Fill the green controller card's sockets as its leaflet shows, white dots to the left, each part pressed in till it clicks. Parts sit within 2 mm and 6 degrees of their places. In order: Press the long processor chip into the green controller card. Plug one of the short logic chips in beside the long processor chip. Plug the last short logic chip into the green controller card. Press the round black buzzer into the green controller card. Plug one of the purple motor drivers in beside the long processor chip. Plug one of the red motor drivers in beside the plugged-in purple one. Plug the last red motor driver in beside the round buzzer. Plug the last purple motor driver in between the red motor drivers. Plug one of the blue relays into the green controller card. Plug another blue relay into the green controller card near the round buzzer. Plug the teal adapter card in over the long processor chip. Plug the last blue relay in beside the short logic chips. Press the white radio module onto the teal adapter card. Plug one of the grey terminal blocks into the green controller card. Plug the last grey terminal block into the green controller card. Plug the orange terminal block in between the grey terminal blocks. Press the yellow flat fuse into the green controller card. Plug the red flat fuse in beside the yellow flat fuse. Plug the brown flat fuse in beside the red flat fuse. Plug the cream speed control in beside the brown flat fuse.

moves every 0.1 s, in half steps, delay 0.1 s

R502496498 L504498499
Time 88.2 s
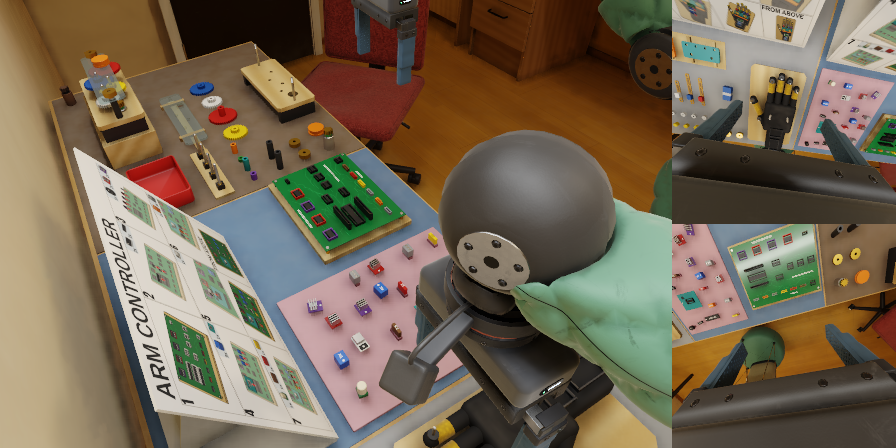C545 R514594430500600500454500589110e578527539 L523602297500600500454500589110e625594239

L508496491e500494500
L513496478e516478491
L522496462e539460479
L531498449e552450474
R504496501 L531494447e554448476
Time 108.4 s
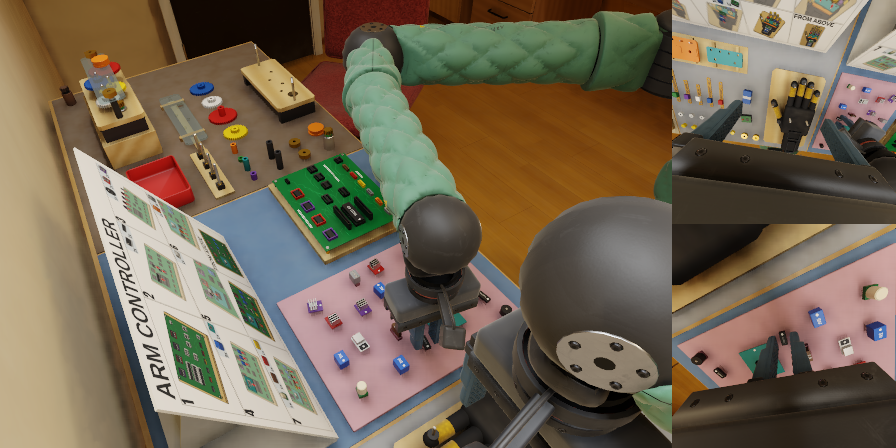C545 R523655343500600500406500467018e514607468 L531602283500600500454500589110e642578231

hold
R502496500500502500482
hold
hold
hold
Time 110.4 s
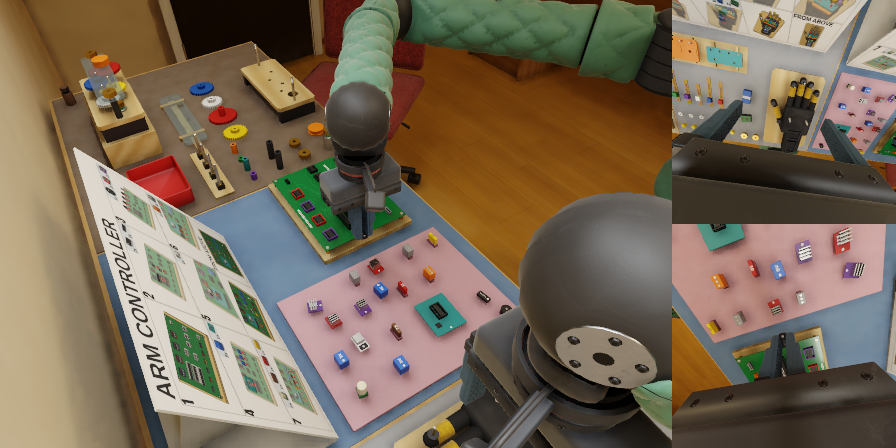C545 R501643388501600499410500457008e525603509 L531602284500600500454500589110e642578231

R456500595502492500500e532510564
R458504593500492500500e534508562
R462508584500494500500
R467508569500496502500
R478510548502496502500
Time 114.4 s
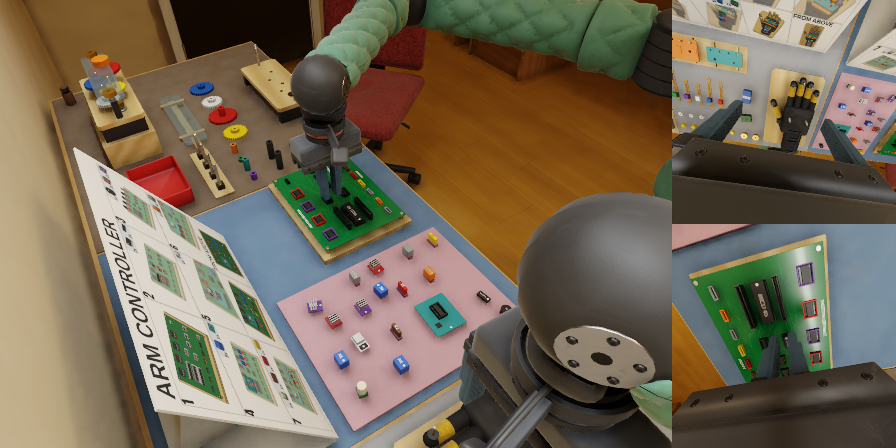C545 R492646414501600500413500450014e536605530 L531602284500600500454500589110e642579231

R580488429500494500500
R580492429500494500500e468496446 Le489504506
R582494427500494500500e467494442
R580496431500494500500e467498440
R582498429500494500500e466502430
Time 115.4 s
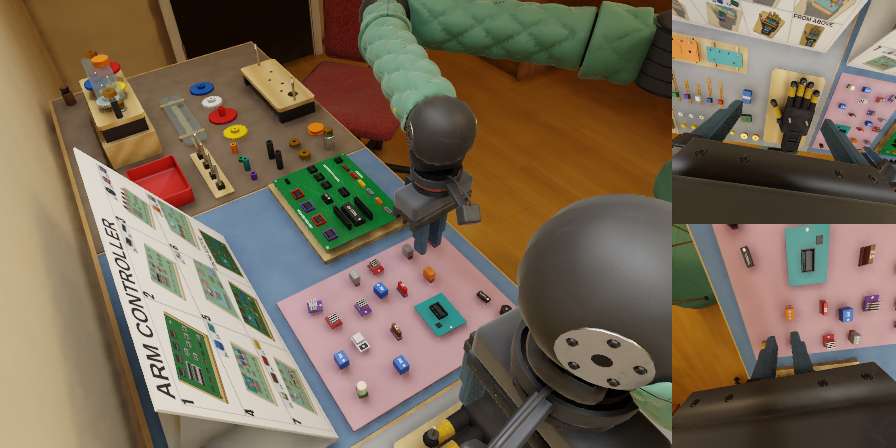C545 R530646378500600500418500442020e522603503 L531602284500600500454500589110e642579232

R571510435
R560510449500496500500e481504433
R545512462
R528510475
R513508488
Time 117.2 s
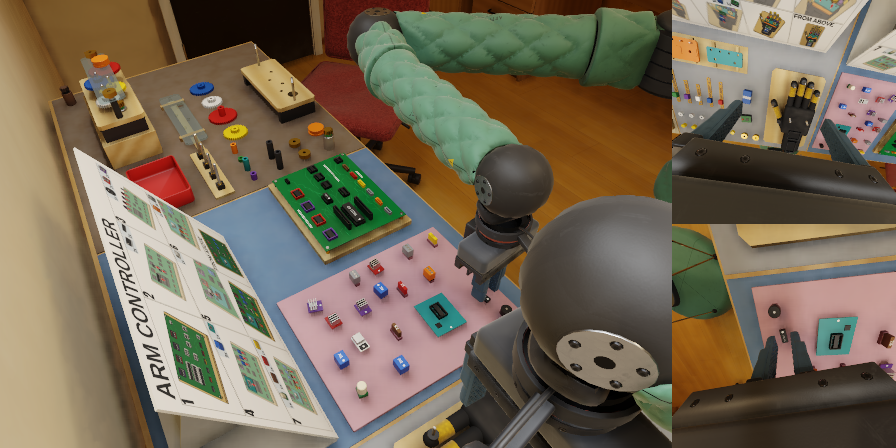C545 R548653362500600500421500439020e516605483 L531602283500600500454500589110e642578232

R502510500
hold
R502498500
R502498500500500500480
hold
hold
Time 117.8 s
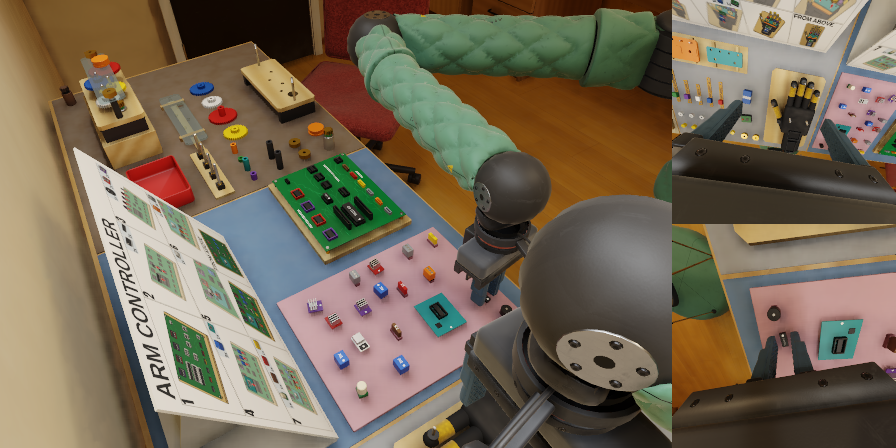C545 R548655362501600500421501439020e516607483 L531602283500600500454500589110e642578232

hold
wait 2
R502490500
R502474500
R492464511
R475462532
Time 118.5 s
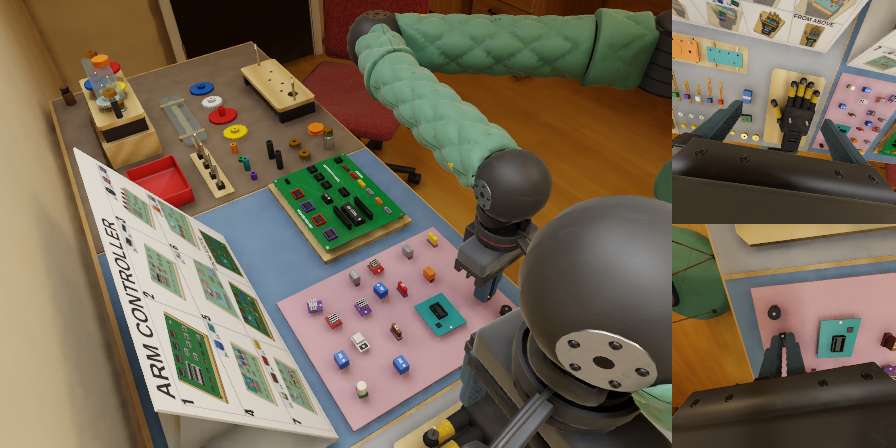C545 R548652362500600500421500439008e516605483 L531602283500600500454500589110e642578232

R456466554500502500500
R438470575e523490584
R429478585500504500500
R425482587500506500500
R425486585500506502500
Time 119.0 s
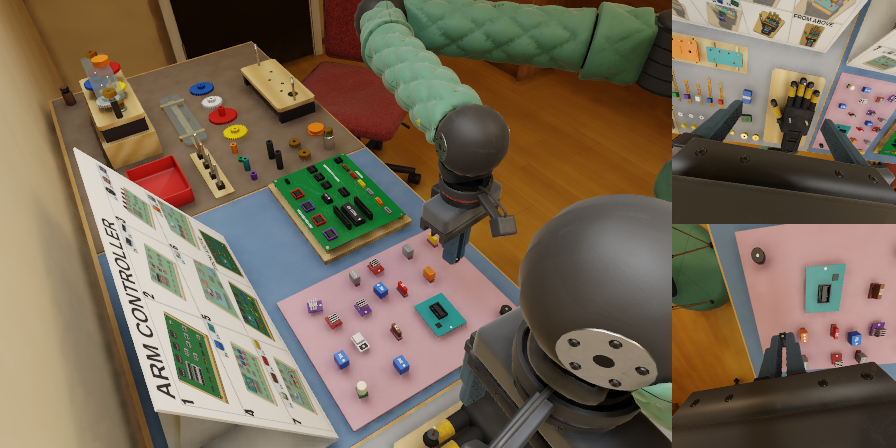C545 R533645379501600500419500441008e523603505 L531602284500600500454500589110e642578231

R425488585502506502500
R424492589502508500500e537504579
R426494589500508500500e538500571
R426496589500506502500
R426500591502506502500
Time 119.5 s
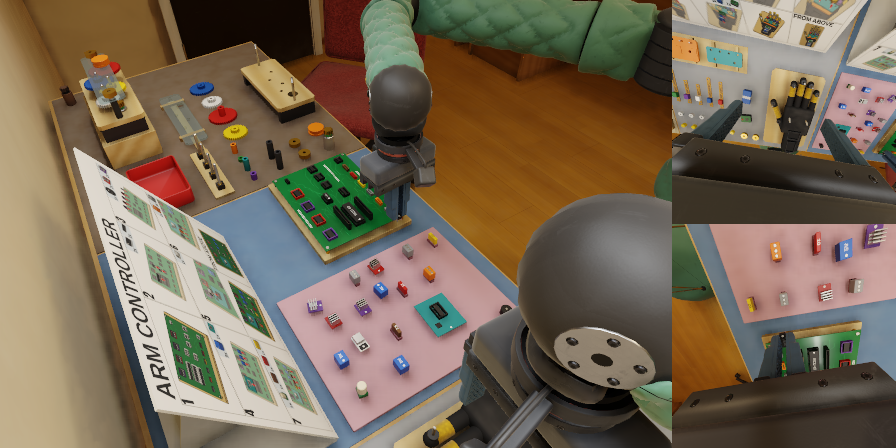C545 R515643399501600500416500445008e531603523 L530602284500600500454500589110e642578231

R430502582502506500500
R434506572500506500500
R447510557
R465514540e513502517
R483512521
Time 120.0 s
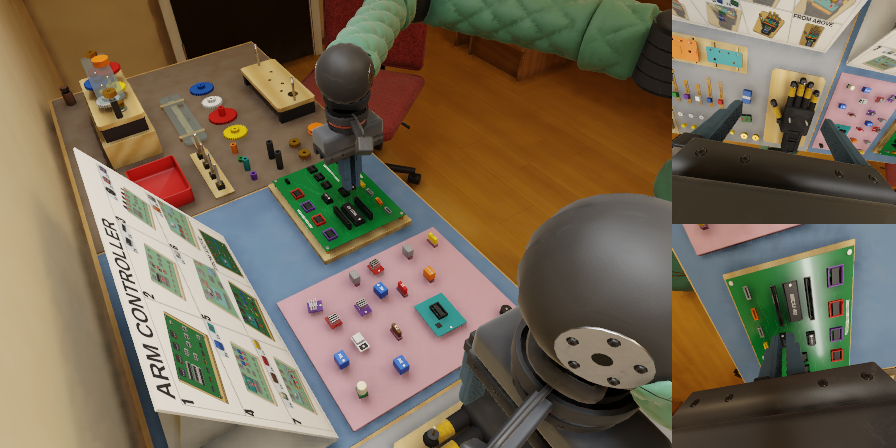C545 R497645420501600499414500449008e541606537 L530602284500600500454500589110e642578231

hold
R502498500502502500500
R502496498
hold
R502498500
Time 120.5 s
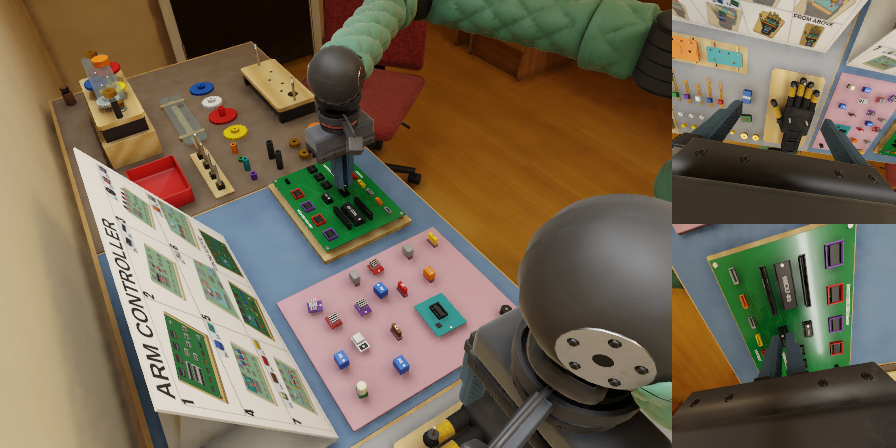C545 R495647422500600500413500450008e542605538 L531602284500600500454500589110e642578231

R502502498
R502510498
R504514499
R504516501
R502518500
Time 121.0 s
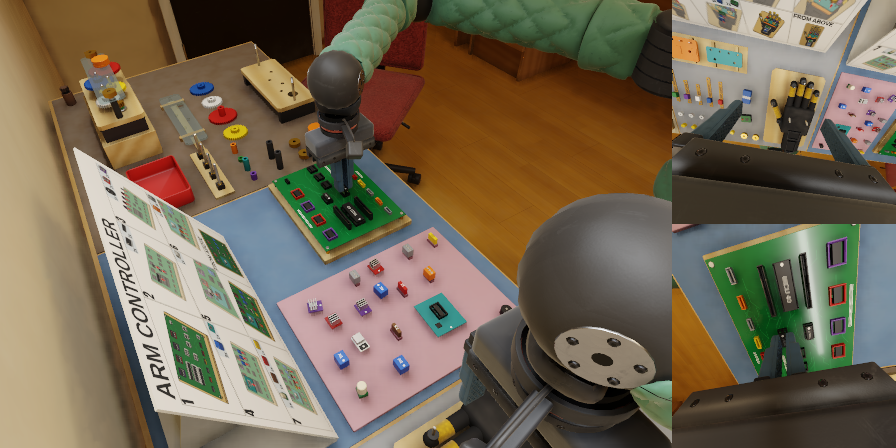C545 R495650422500600500413500450008e542606539 L531602284500600500454500589110e642578232

hold
R502502500
R502500500500500500500
hold
hold
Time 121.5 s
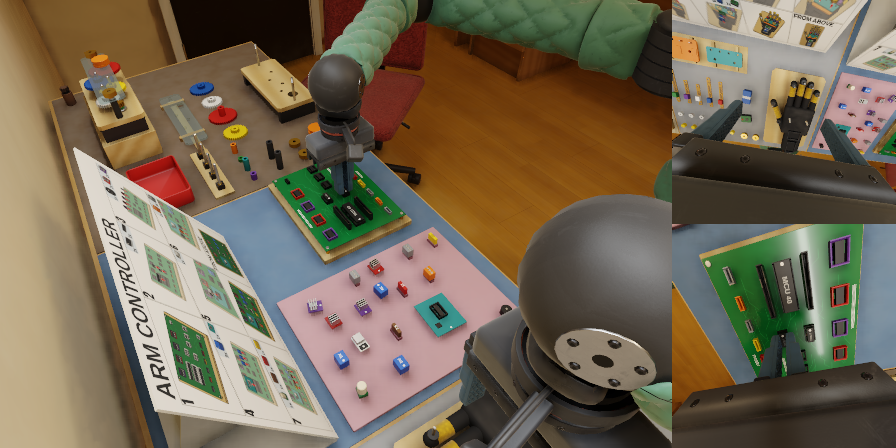C545 R495651422500600500413500450008e542606539 L530602284500600500454500589110e642579232

R502500500500500500515
R502500500500500500505
hold
R502496498
R502494498
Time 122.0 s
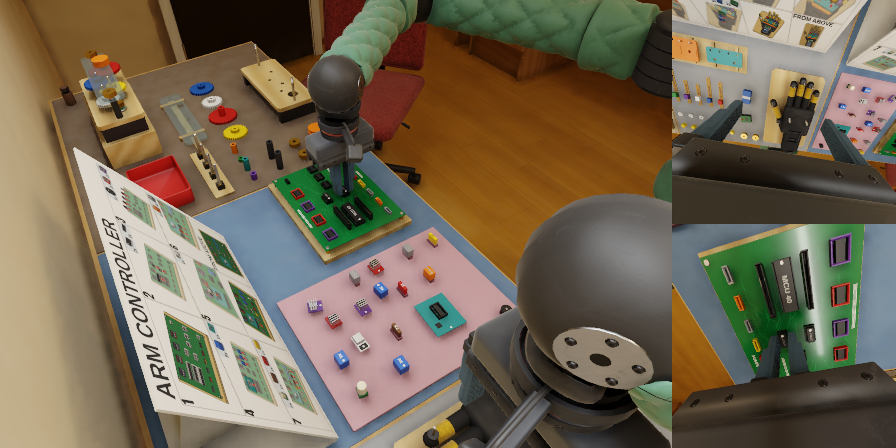C545 R495651423501600500413500450013e542607539 L530602284500600500454501589110e642579232

R502486498
R505478497
R518474481
R536476463500500500514
R558480438
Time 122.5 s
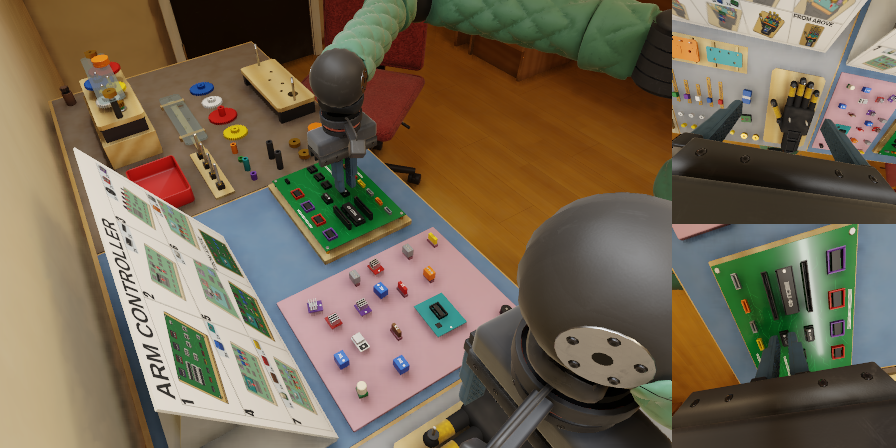C545 R498647419500600500413500450013e540606537 L531602284500600500454501589110e642578231

R571484423e461494443
R577488416e458494438
R577490416e456498428
R579496412e455498423
R577498412e454502415
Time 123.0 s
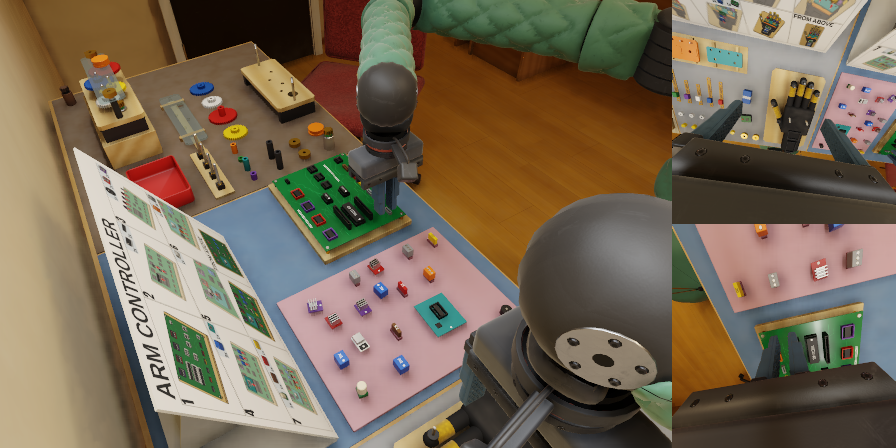C545 R515645400500600500413500450019e533604525 L531602284500600500454500589110e642578231

R577496412e455500409
R579500412e457502410
R579502414e461500404
R577504414e463500401
R577506416
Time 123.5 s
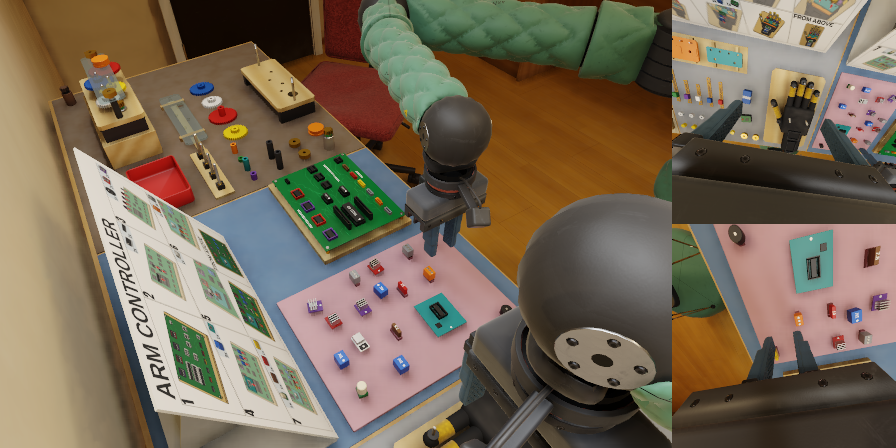C545 R535646377500600500413500450027e522603503 L531602284500600500454500589110e642578232

R575506415
R571508421
R560514435
R545514452
R529512469
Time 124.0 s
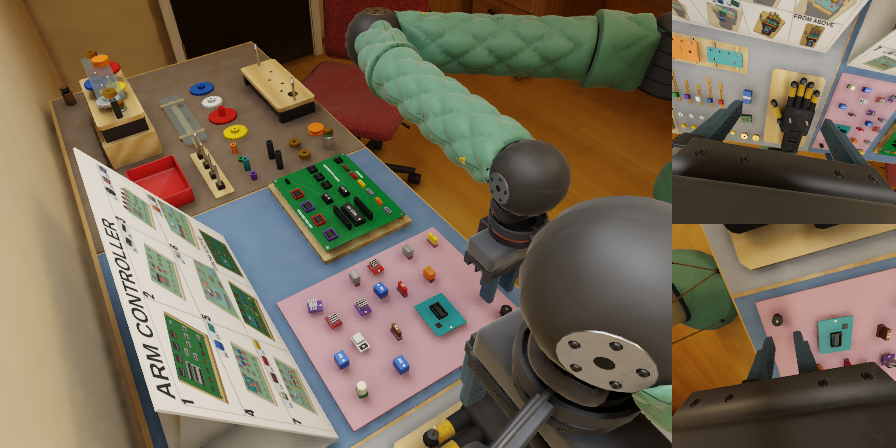C545 R552649357500600500413500450027e515603478 L531602283500600500454500589110e641579232

R515506487
R507502497
hold
hold
R502504502
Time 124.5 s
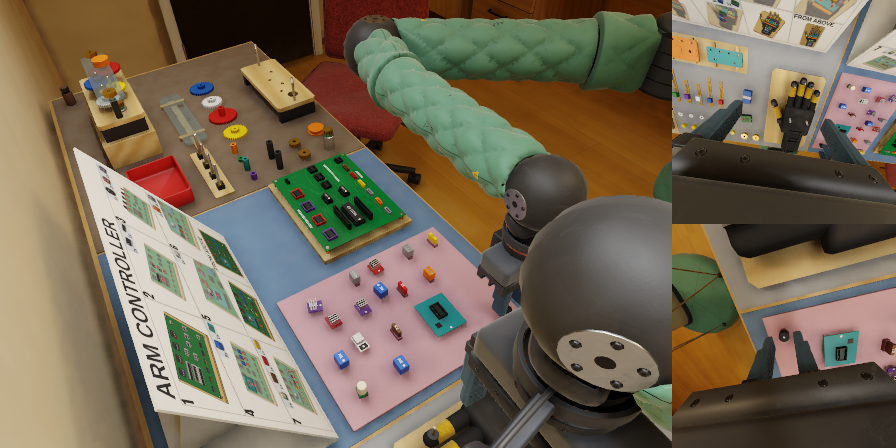C545 R554651354501600500413500450027e514605472 L531602283500600500454500589110e642579232

R501512504
R501518504
R500518502
hold
R502502500
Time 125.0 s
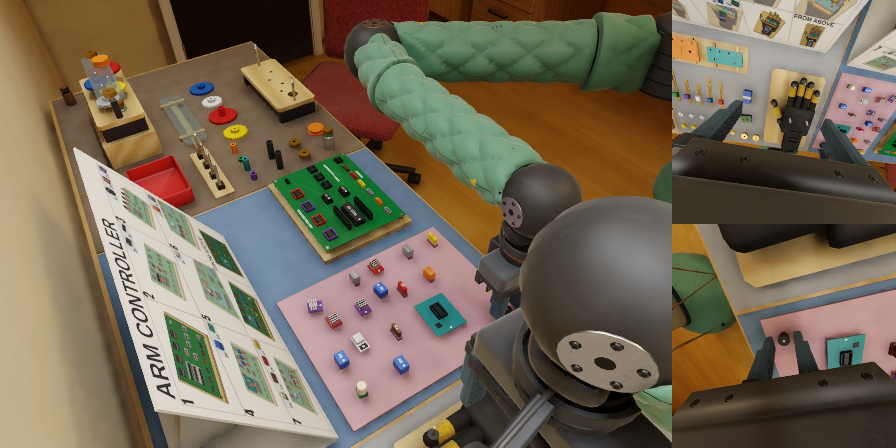C545 R554655355501600500413501450027e514607473 L531602283500600500454500589110e642579232

hold
R502498500500500502482
hold
hold
hold
hold
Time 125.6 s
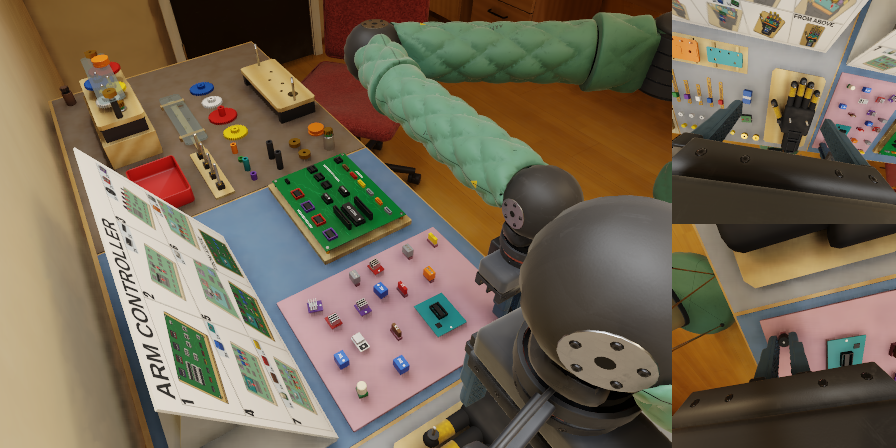C545 R554655355500600500413500450015e514607473 L531602283500600500454500589110e642579232

hold
R502490500
R502476500
R492466511
R470464528
R447470550
R429476567e517496585
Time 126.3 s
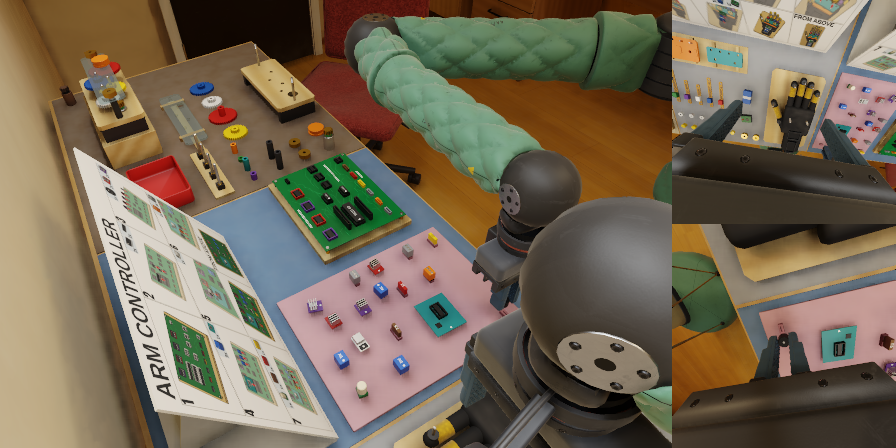C545 R550649358500600500413500450015e516604480 L531602283500600500454500589110e641579232

R419482575e520500590 Le489508504
R414484578e524502591
R414484578
R416492579502500500500
R417488575
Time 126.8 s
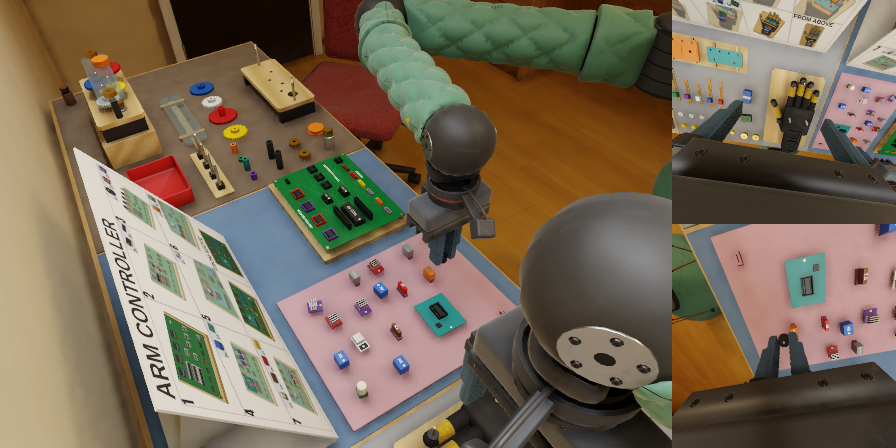C545 R531645376500600500413500450015e521603500 L531602284500600500454500589110e642579232

R419490575
R419492575e527504559
R415492574e526500552
R415494574e525502548
R417496577
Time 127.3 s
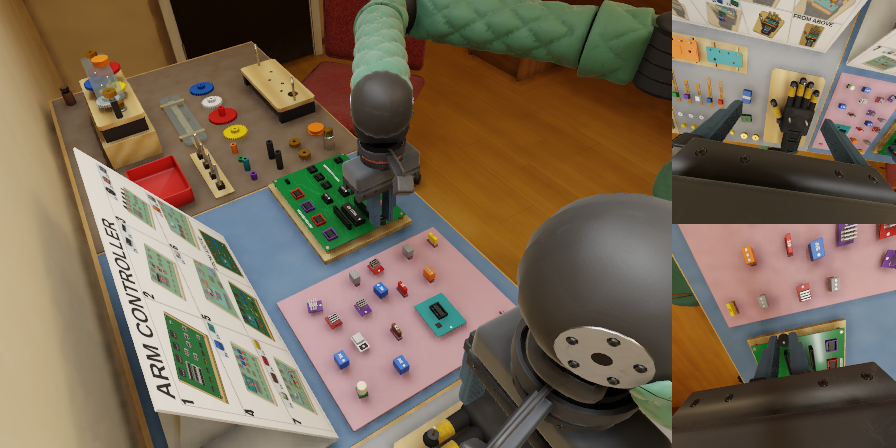C545 R508643396500600500414500450015e529604519 L531602284500600500454500589110e641579232

R419494575
R419498575
R417498575
R415500574e512504519
R420504569e509502514
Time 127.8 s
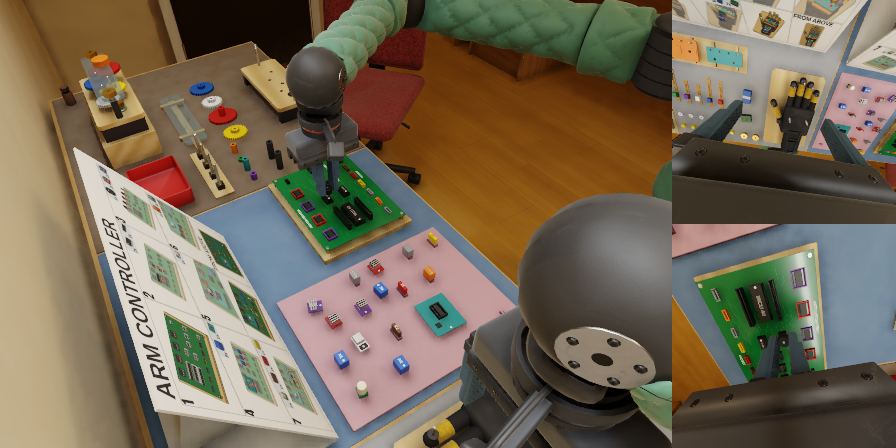C545 R486644416501600500414500450015e536606530 L531602284500600500454500589110e641579232

R427506565e506504509
R444508554e503508505
R462510535e500506500
R480508518
R493502507
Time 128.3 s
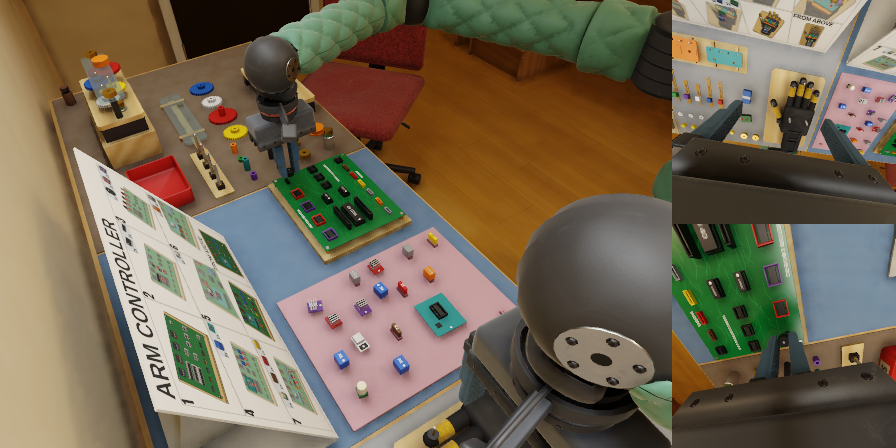C545 R469646431500600500413500450015e539606535 L530602284500600500454501589110e642579232

hold
hold
hold
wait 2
R505494497
hold
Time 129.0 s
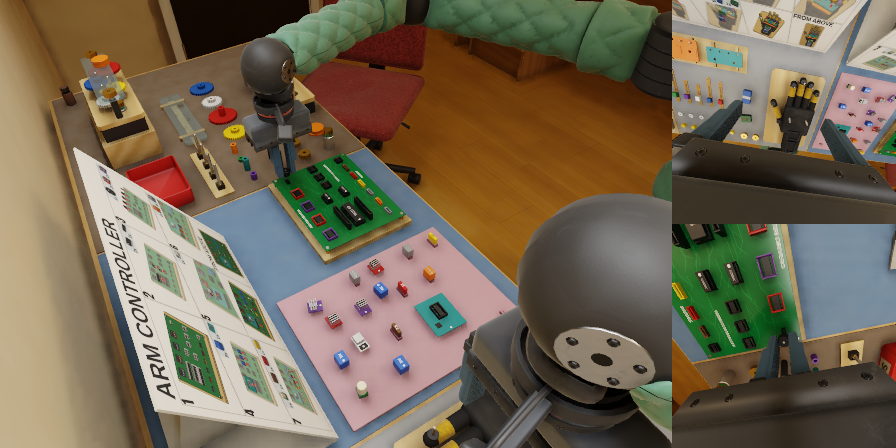C545 R467647432500600500413500450015e539606535 L530602284500600500454500589110e642579232

hold
hold
R500502498
R501508496
R501514496
R503516496
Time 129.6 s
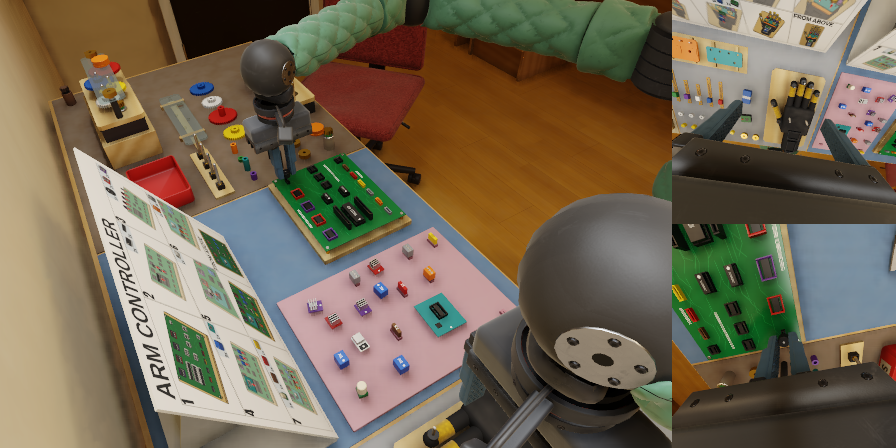C545 R467648432500600500414500450015e539607535 L531602284500600500454500589110e642579232

R502518498
R502516498
R501508496
R501504496
R501502496
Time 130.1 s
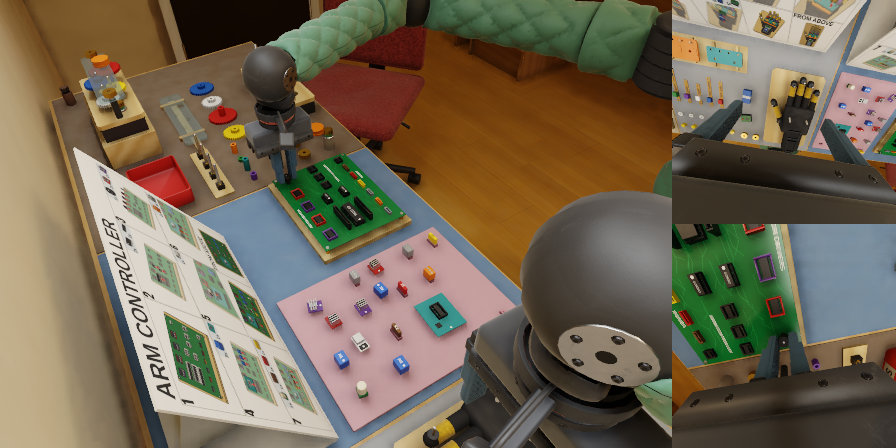C545 R467650432500600500413500450015e539607535 L531602284500600500454500589110e641579232

hold
hold
R503502496498500502514
R503502496498500502505
hold
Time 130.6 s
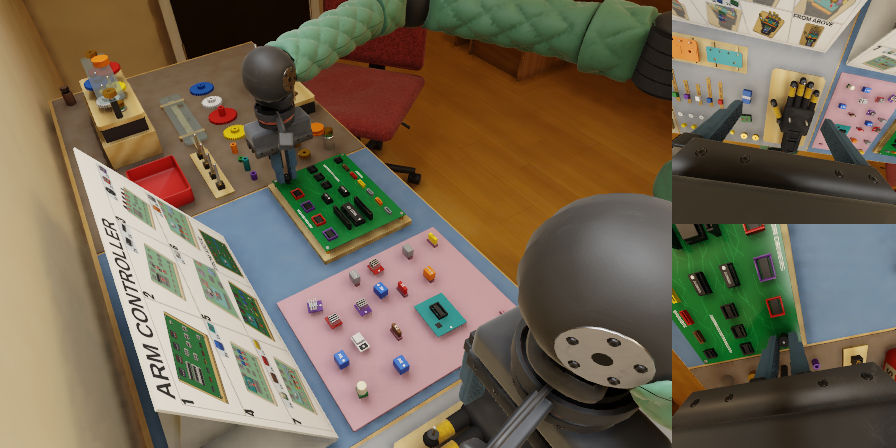C545 R467650432500600500413500450020e539608535 L530602284500600500454500589110e641579232

R503500496500500500500
R502492500
R502480500
R505470497
R516468473
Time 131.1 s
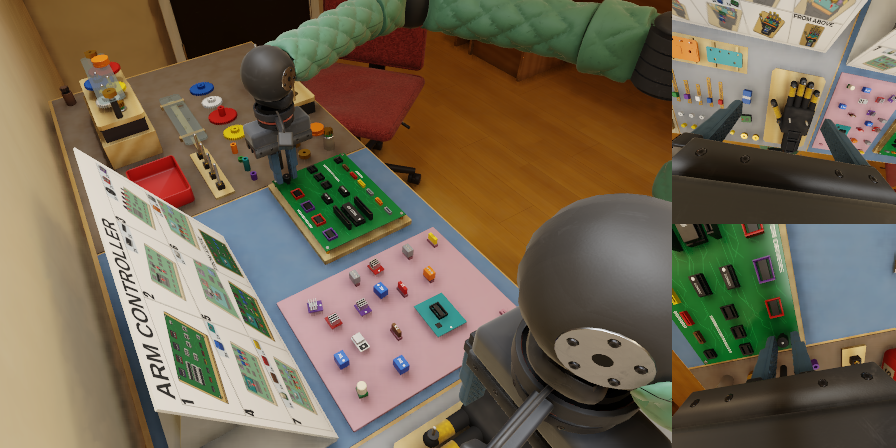C545 R467649431500600500413500450020e539607535 L531602284500600500454500589110e642579232

R527472446500500500505
R539480420e466494448
R547486403e460492437
R550492396e459496432
R552496394
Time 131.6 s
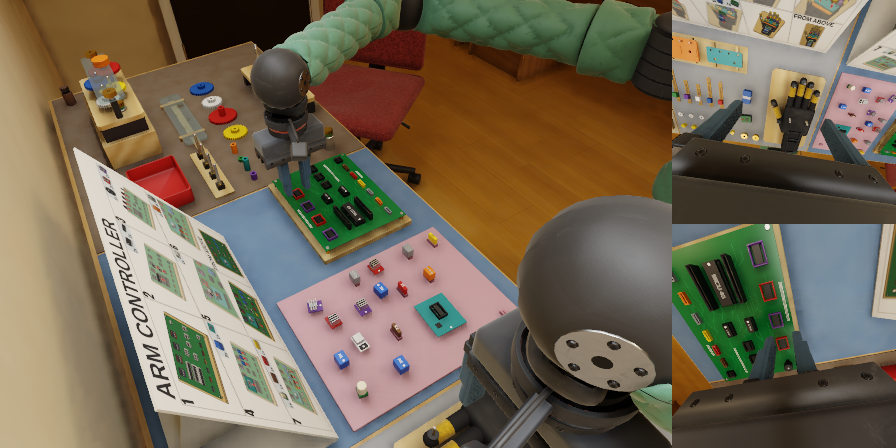C545 R475644414500600500413500450025e534605527 L531602284500600500454500589110e642579232

R552498394
R550500394
R553500390e459500410 Le489506506
R553500392e463496411
R552504396500502500500
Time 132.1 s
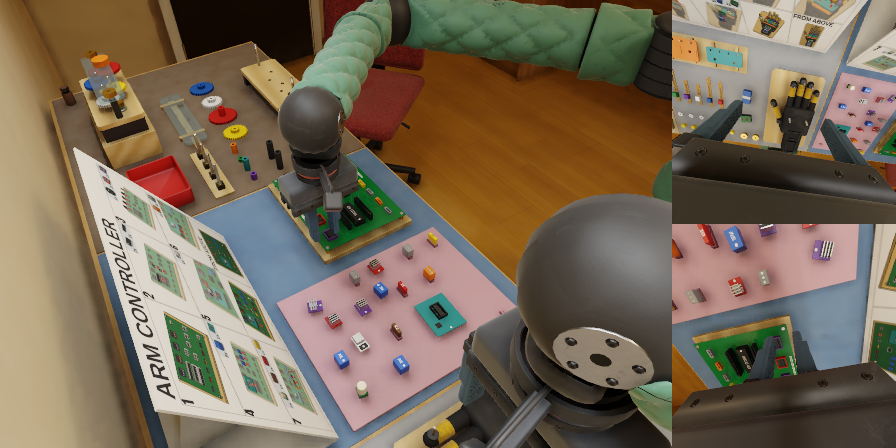C545 R488645386500600500413500450025e524605508 L530602284500600500454501589110e642579232

R552510396
R546514405
R539514418e478510418
R531514441e485510442
R522512464e490508457
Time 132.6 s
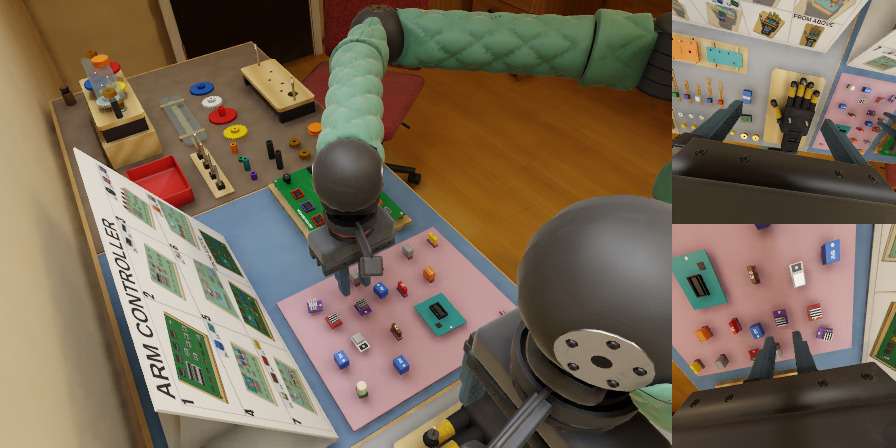C545 R499649362500600501413501451025e517606487 L530602284500600500454500589110e641579232

R511506484
hold
hold
R502498500
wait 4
R502498502
hold
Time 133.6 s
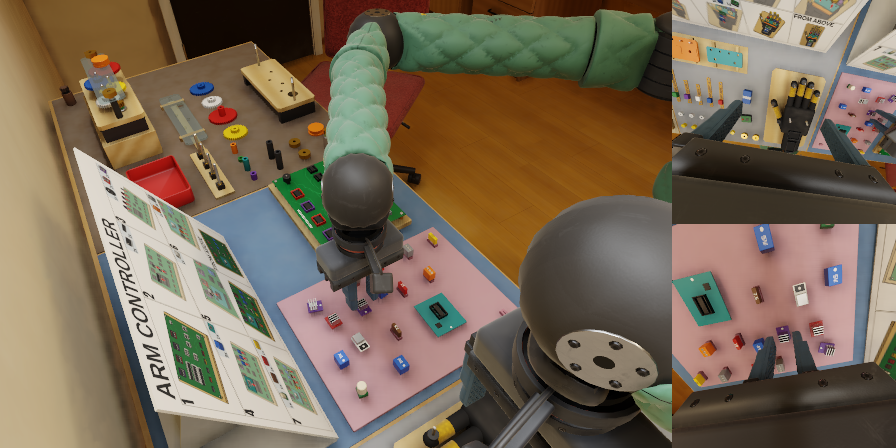C545 R501650359500600500413500451025e516606483 L531602283500600500454500589110e642579232

hold
hold
R502504498
R502510498
R502516500
R502516500
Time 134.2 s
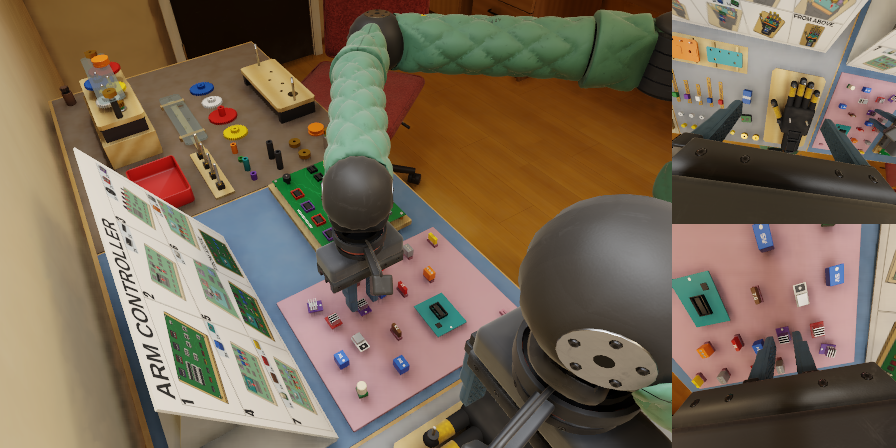C545 R501652359500600500413500451025e516607483 L531602284500600500454500589110e642579232

R502510500
R502502500
hold
R502498500500500502483
hold
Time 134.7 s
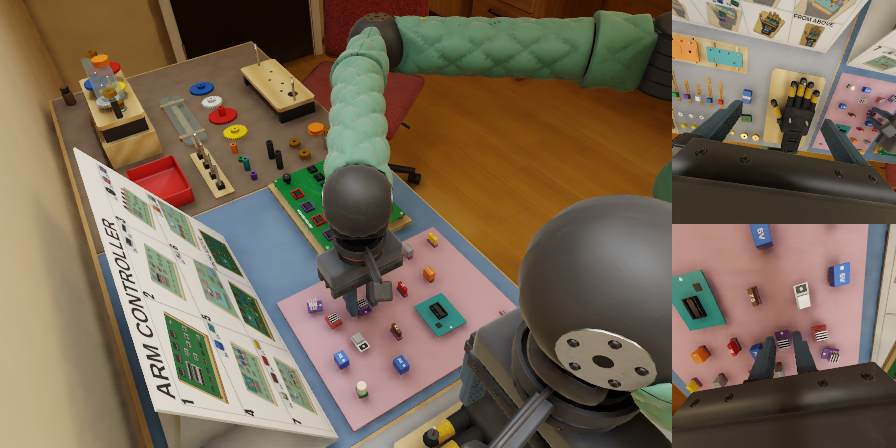C545 R501655359500600500413500451025e516608483 L531602284500600500454500589110e642579232

hold
R502496500
hold
hold
R502484500
R502462500
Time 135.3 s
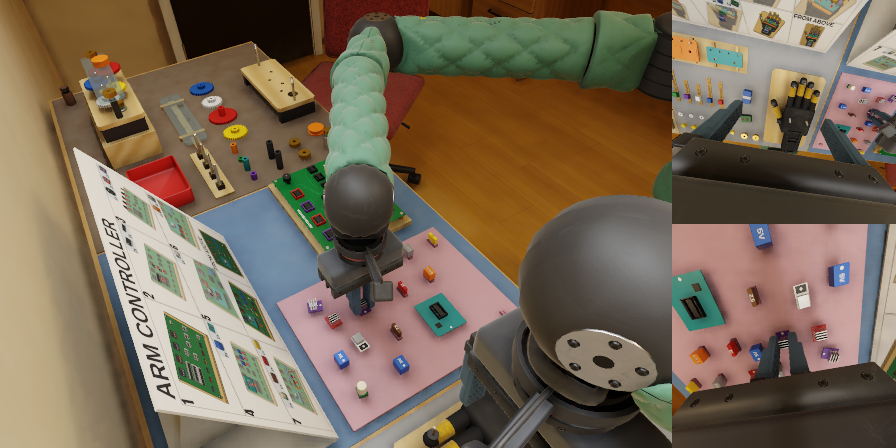C545 R501655359500600500413500451013e516608484 L531602284500600500454500589110e642579232

R497450516
R488450540
R478462567
R472470588e518494569
R468484597500500498500e522496572
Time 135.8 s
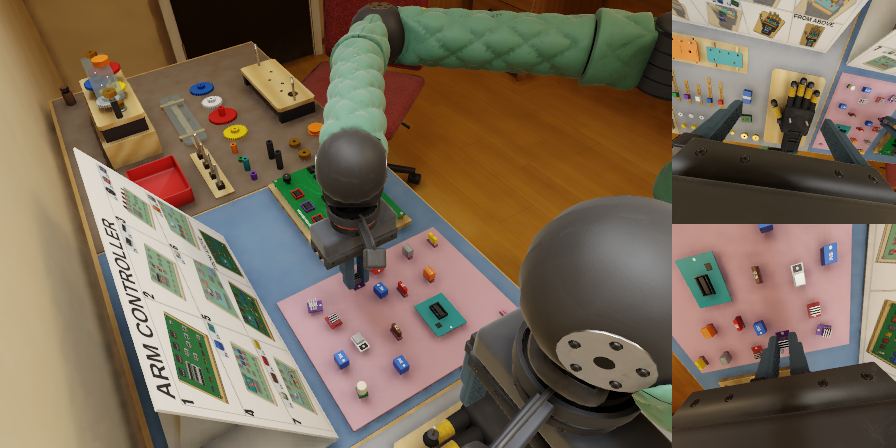C545 R499645366500600500413500451014e518605490 L531602283500600500454500589110e642579232

R468492597
R469502590502498500500
R474504576
R482510558
R488514536500500500500
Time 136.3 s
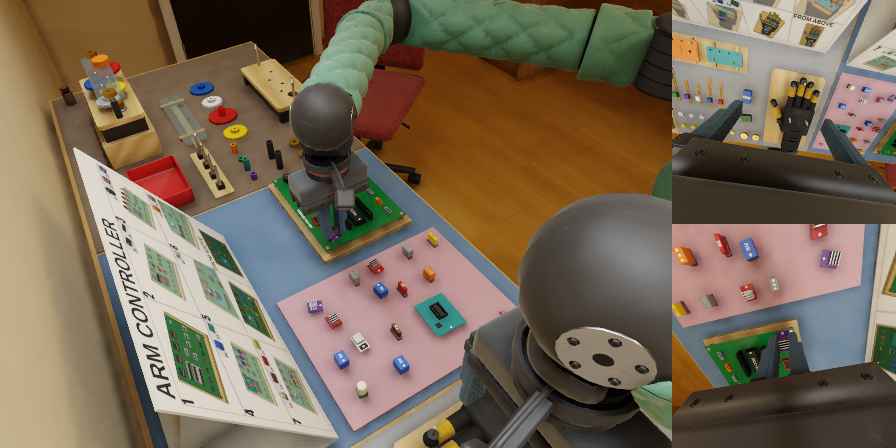C545 R490644390500600500414500450014e525605510 L531602284500600500454500589110e642579232

R494512517
R498504508
hold
hold
hold
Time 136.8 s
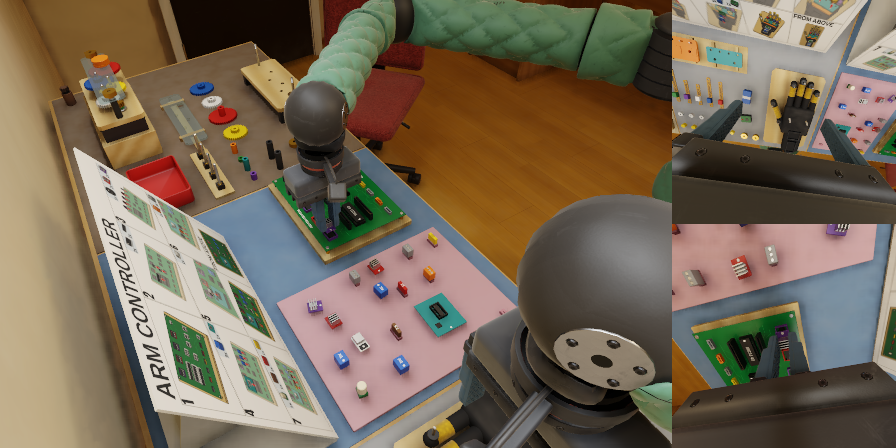C545 R488647395500600500414500450014e527606514 L530602284500600500454500589110e642579232

hold
hold
R503496496
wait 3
R504502501
R506508501
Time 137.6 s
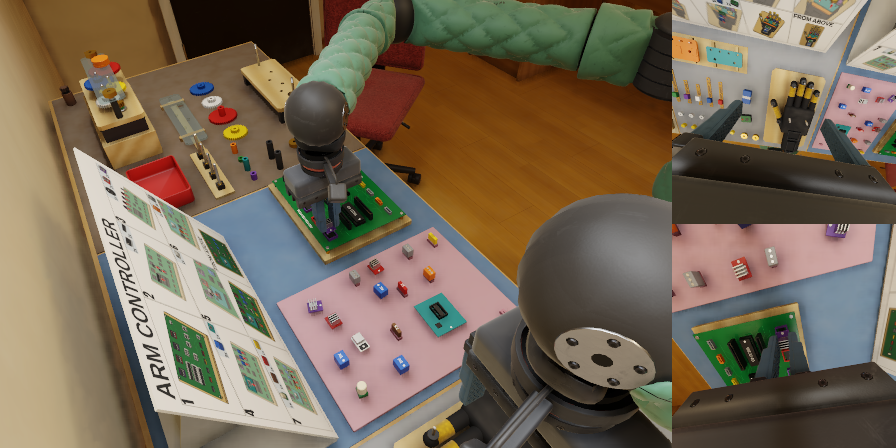C545 R488647395500600500414500450014e527606514 L531602284500600500454500589110e642579232

R504514499
R502518498e496506491
R502518498
R504514501
R502506498
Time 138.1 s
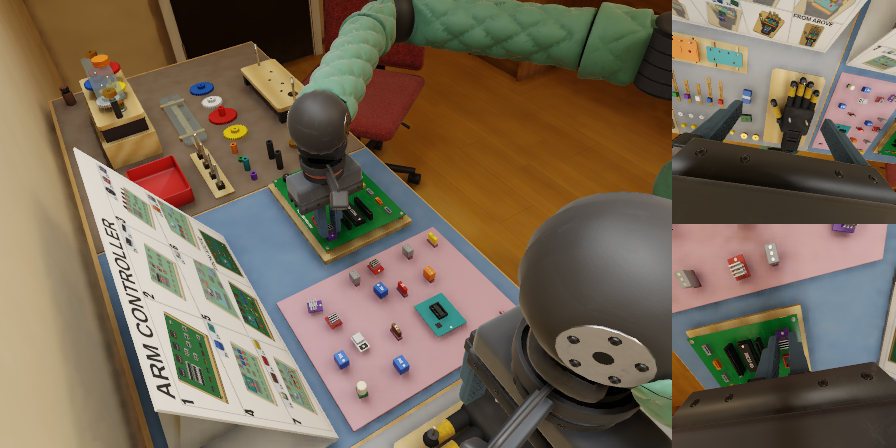C545 R489650395500600500413500450014e527607515 L531602284500600500454500589110e642579232

R502500498
hold
hold
hold
R502500498500500500515
R502500498500500500508
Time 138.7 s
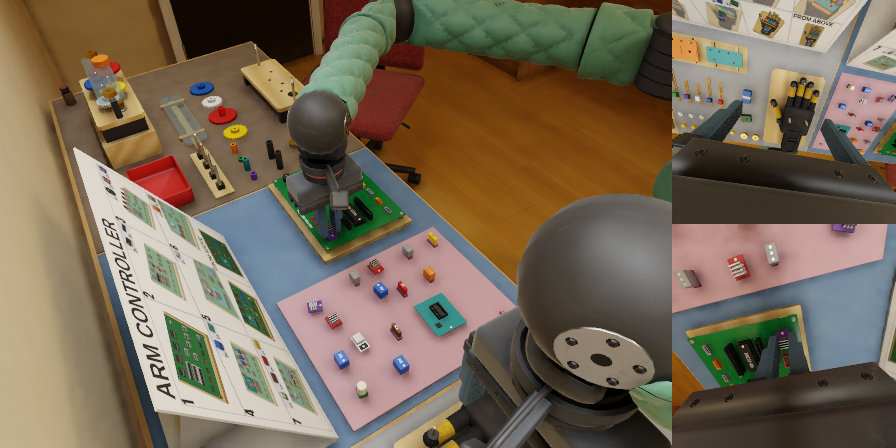C545 R489650395500600500414500450014e527607514 L530602284500600500454500589110e641579232

hold
hold
hold
hold
R502488498
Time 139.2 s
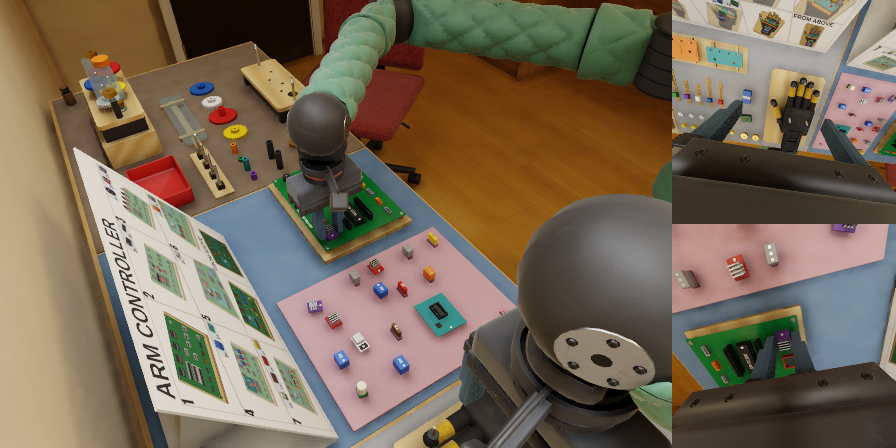C545 R489651395500600500414500450022e527607514 L531602284500600500454500589110e642579232

R502474498
R512466490
R529470477500498500500
R549482461500496500503
R564496446500494500500e481496455
